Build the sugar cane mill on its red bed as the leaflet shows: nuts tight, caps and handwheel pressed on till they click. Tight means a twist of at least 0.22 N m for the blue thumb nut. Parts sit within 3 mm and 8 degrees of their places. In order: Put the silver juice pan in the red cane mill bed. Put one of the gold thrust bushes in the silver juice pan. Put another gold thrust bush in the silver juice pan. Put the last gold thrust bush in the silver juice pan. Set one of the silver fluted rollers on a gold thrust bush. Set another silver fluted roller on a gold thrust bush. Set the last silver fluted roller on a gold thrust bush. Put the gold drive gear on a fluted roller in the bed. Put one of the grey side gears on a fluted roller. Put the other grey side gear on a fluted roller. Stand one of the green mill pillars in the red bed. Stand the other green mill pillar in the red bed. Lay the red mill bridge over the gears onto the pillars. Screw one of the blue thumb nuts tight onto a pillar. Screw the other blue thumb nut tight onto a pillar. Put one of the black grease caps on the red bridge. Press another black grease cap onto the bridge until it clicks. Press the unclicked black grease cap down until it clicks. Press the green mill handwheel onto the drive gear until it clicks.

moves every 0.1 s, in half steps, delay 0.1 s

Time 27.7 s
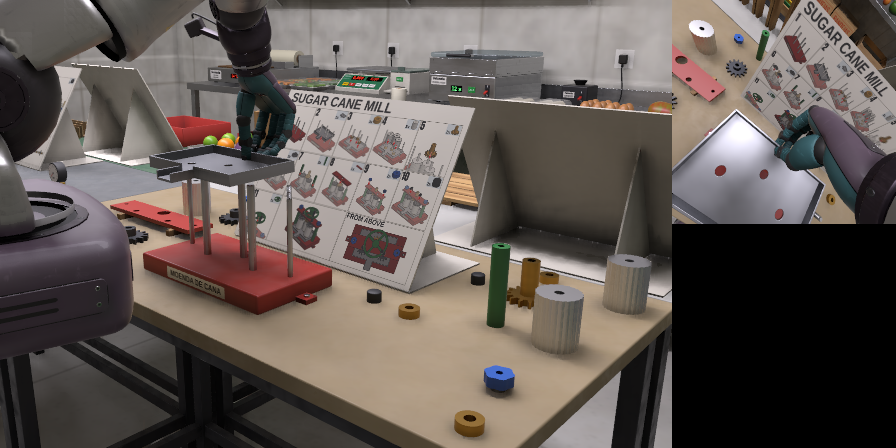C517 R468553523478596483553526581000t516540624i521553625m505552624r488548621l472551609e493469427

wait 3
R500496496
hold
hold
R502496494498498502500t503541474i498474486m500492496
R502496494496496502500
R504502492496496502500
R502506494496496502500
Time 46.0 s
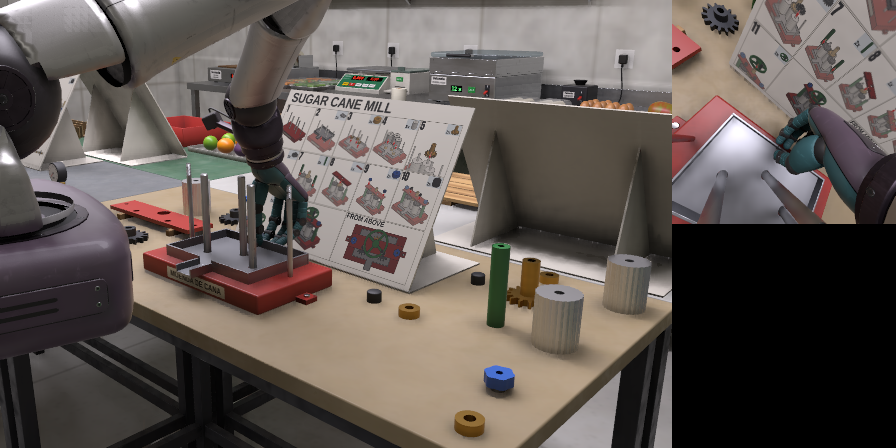C517 R473589521478595479557530576013t515532624i521560625m504561626r487559621l472561609e496485438

Rl501503500
R500488496
R500472496
R500444498e502476480
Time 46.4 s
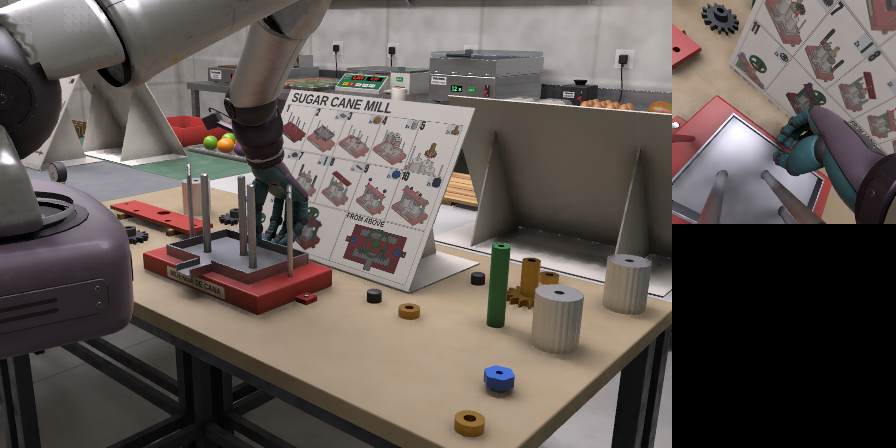C517 R473587521478595479557530576014t515532624i521561625m504561626r487562621l473563609e496484437

R500414498e500464474
R500392498e498454466
R500376496e492446464
R498380496e490450466
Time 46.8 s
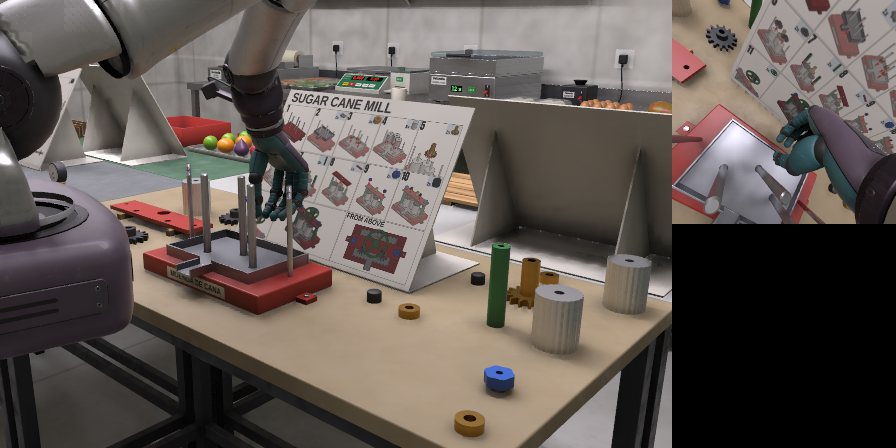C517 R473572521478595479557530576014t515532624i521561625m504561626r487562621l473563609e495477432

R498392498e490458472
R500420498
R500454498
hold
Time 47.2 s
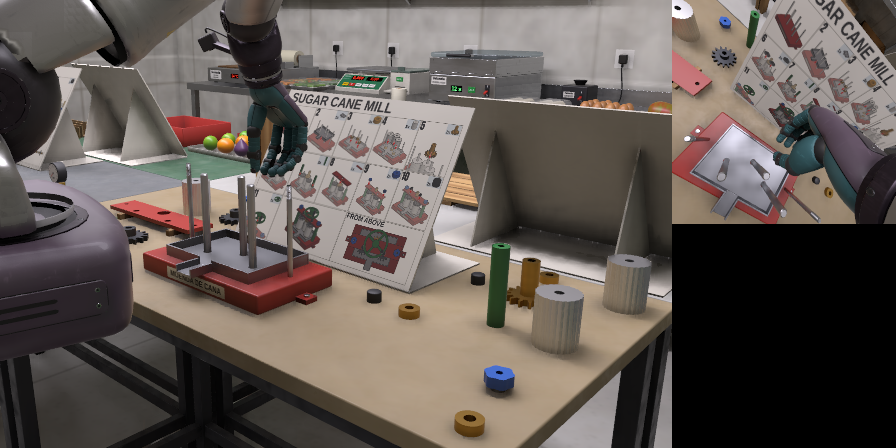C517 R473557521478595479557530576014t515532624i521561625m504561626r487562621l473563609e494471428

hold
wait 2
Rt500495501i499506502m500497497r501499500
Rt500482502i498521503m501486485r501489492l501496498
Rt500467501i496535501m502482468r502480475l506481486
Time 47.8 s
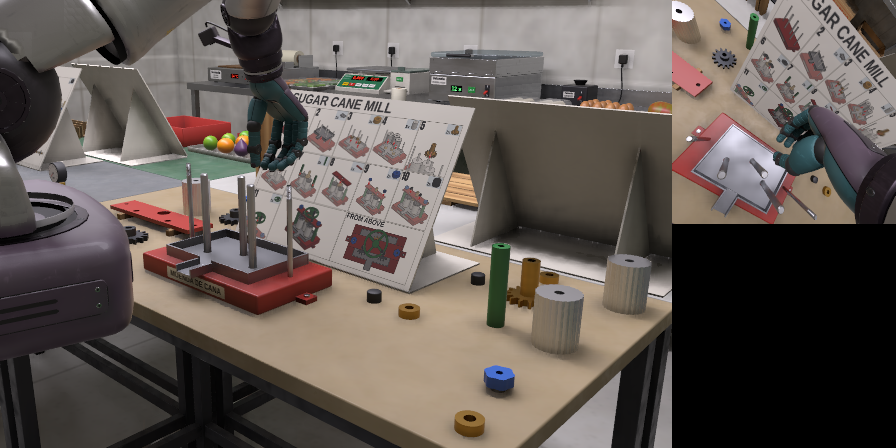C517 R473556521478595479557530576017t515530625i521565626m504559624r487562621l473563609e494470428

Rt501462498i495536497m502488459r503478456l507476470
Rt501472496m501496470r502489458l504482457
Rm500500484r501499473l501494466
Rm500499494r500501490l500500484
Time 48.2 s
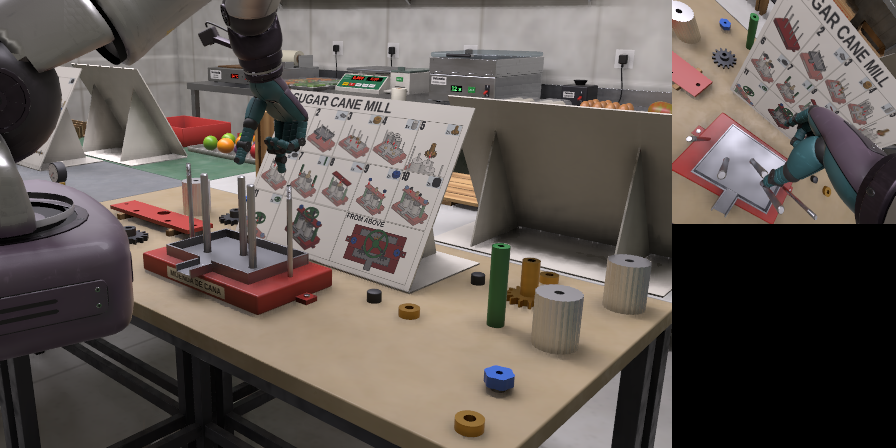C517 R473556521478595479557530576067t516491624i516602625m506544580r490538574l479538571e494470428

Rm500500495l500501495
R500498496502500500500t499510502i499494501r500501497l500501497
R508498490506504500500t499518502i499488501
R518500480510510502500i500489500l500500499
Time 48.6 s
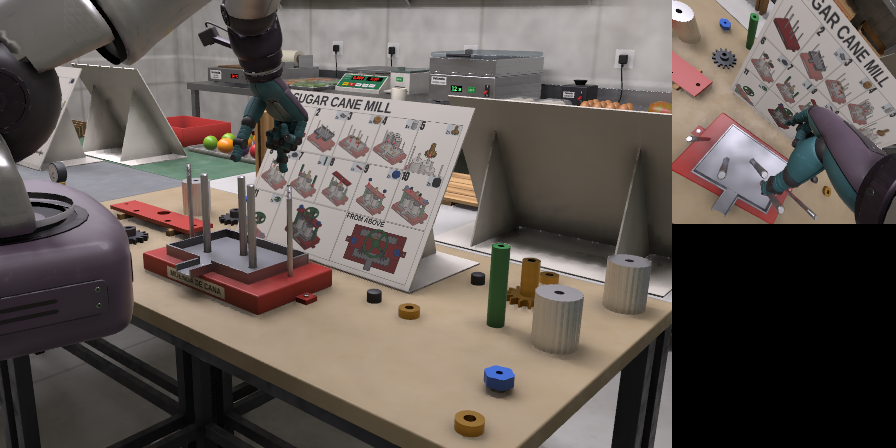C517 R473556521478595479557530576063t515493624i515598626m506543575r490540567l479539560e494470427

R538504460514516502500t500512500i500494499
R556512442516520502500t500511500i500493499e522480432
R578518424516520502500t500512500i500489500
R588524416516518502500t500504500i500489500
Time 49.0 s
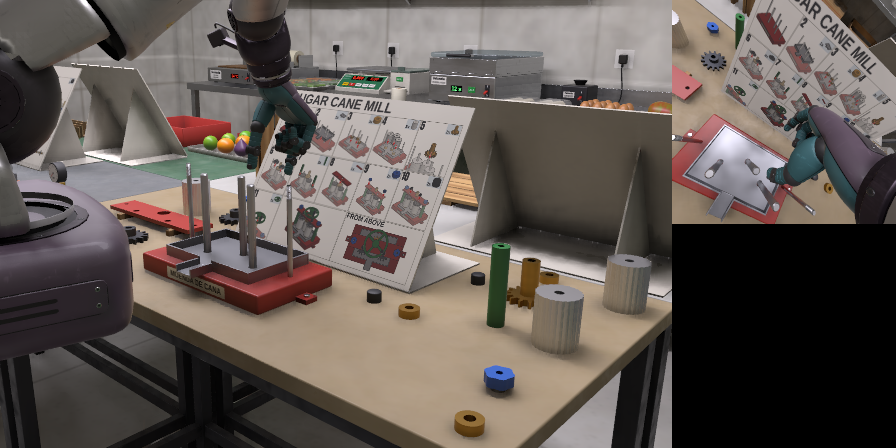C517 R480558515476596489564524573039t515511625i515587626m506544574r490540566l479539560e497466417

R594526410516520502500t500502500i500495500e524482406
R594528408518522502500t500502500i500496500e516484408
R594530408520526500500t500502500e512484410
R594530408522526500500t500499500i500498500
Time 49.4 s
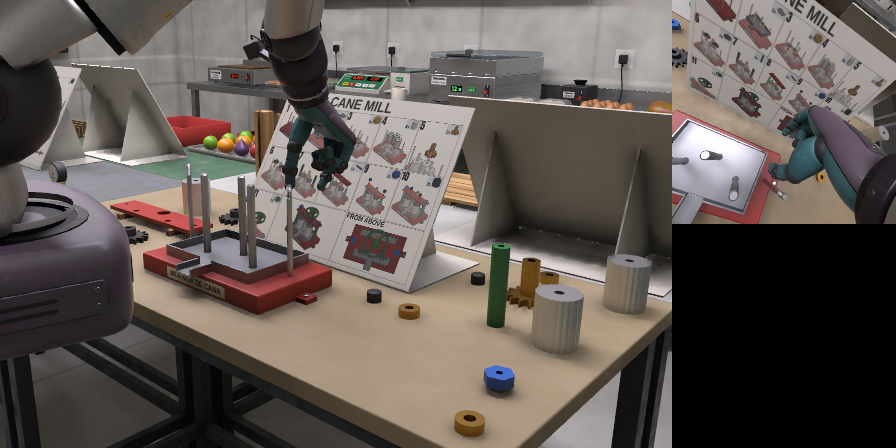C517 R496562501474597501572518567030t515515625i515578626m506543574r490540566l479539560e500463401

R594530408522526498500t501506499i501492499m500500499r500500499l500500499
R594530408522526498500t500502500i500499500m501500500r499500500l501500500e502494426
R592536410522526498500t500501500e514512424
R588544412522526498500m500500501r500500501e534544412
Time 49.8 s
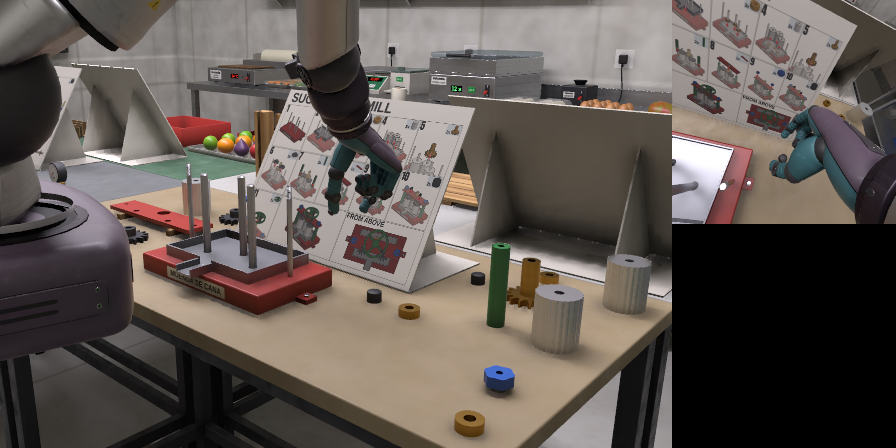C517 R512568487477596518582509557025t515519624i516574625m506543574r490540566l479539559e500462388

R580558418520524496500e552580402
R568568430520522496500e560612398
R550572450514516496500
R532570468
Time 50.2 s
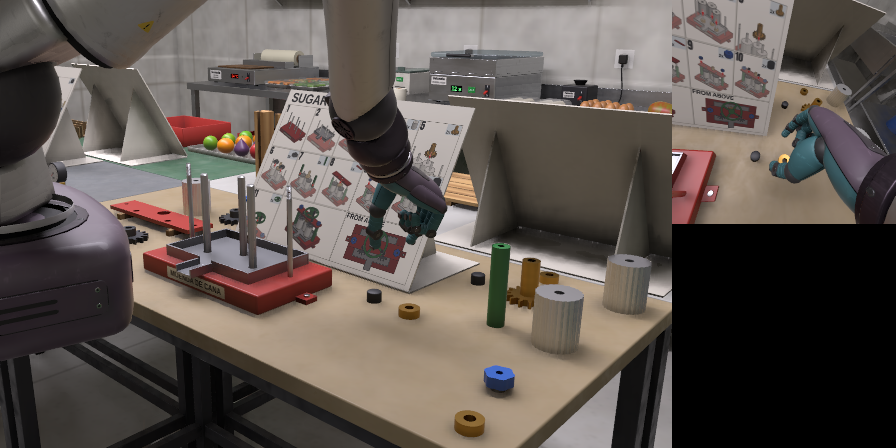C517 R526578474482593532589502545027t515517625i515576626m506543575r490540566l479539560e509477372

R516558486
R506544492
R500524498
hold
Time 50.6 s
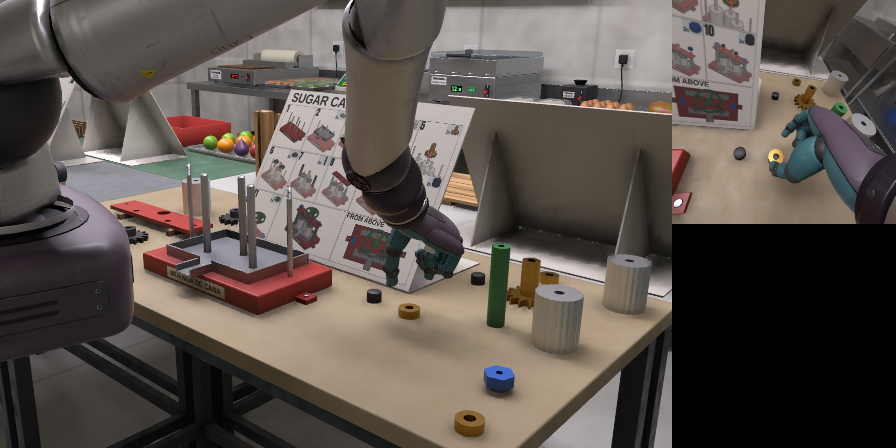C517 R529587471483592534590501543027t515517625i515576626m506543575r490540566l479539560e513487369

hold
hold
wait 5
R498520500
R498538500500500498500
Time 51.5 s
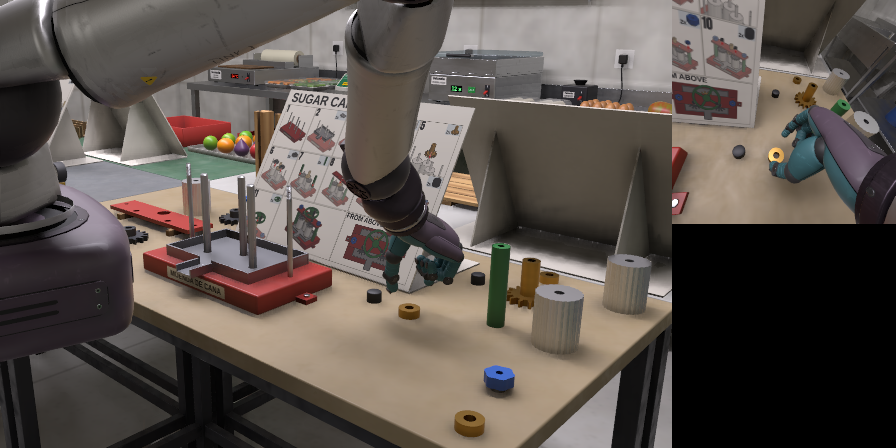C517 R529588471483593534590501543027t515517625i515576626m506543575r490540566l479539560e513488369

R496550500
R498544500t500507500i500494500
R498530500t500513500i500487500
Rt500513500i500487500
